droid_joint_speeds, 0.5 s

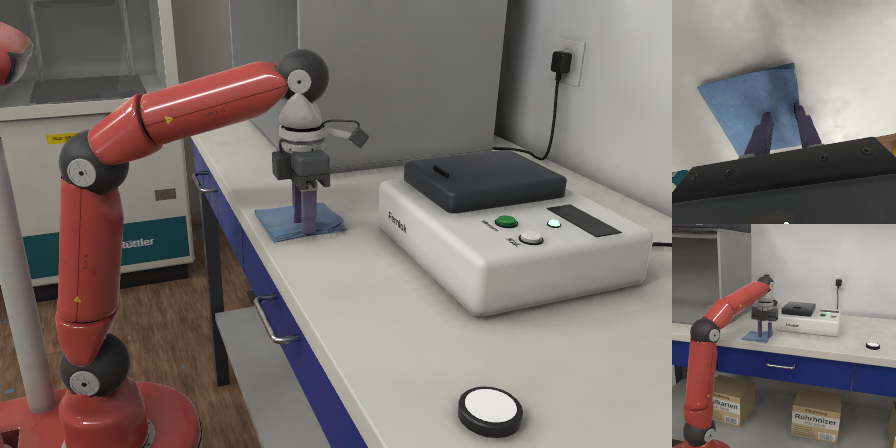R joints 19 2 -4 71 0 107 -23, 405 -147 916, 0 0 -100, 0 -100 0, 32. Torso joints 192. Camera 134 -1031 1315, 31 86 -40, 94 -34 0

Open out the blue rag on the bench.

[-0.02, -0.02, 0.02, 0.02, 0.00, -0.01, 0.03, 0.77, 0.000]
